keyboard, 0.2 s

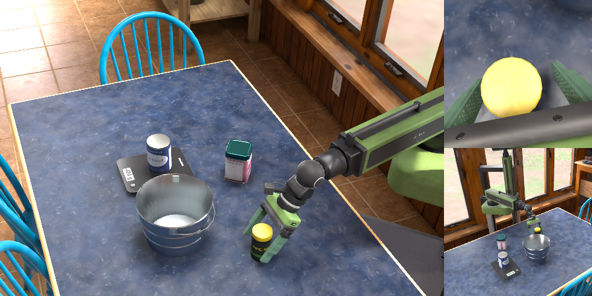R 129 1240 1089, -50 84 -22, -40 0 91, 94. Camera 2036, 2 64 77, 100 -3 0

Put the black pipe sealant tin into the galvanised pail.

-
